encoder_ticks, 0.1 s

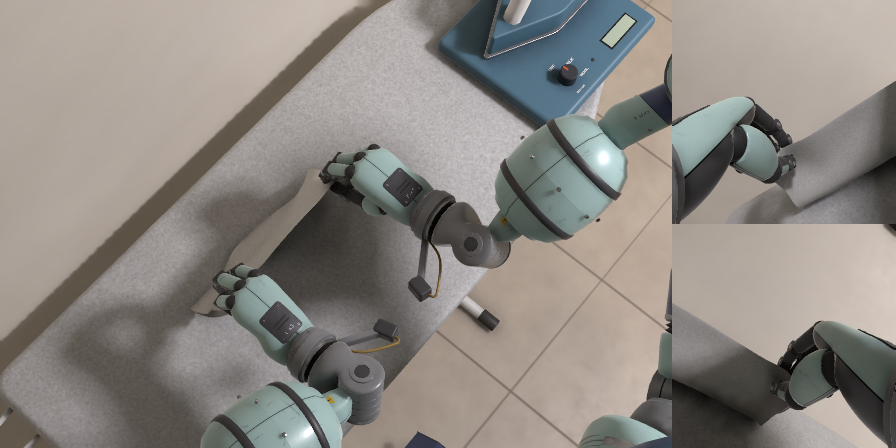R joints -55 129 34 135 -2 -70 123, 559 -227 971, 64 1 -77, 77 0 64, 0, tips 21 42 122, 23 58 123, 7 47 126, -10 43 56. L joints 90 15 -102 118 9 -102 104, 555 -30 975, 65 0 -76, -76 -1 -65, 0, tips 19 -44 122, 25 -57 126, 5 -51 123, -10 -43 56. Torso joints 340. Camera 202 273 2266, 23 -32 -92, -76 -65 4
1417,3514,2433,3586,2024,1251,3445,0,21,42,122,23,58,123,7,47,126,-10,43,56,3071,2221,885,3396,2147,892,3233,0,19,-44,122,25,-57,126,5,-51,123,-10,-43,56,340

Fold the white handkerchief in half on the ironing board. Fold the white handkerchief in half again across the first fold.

1386,3523,2392,3622,1966,1191,3483,0,18,56,116,22,55,123,5,36,119,-10,43,55,3042,2207,854,3423,2116,847,3256,0,18,-60,115,22,-45,121,5,-45,120,-10,-43,57,340
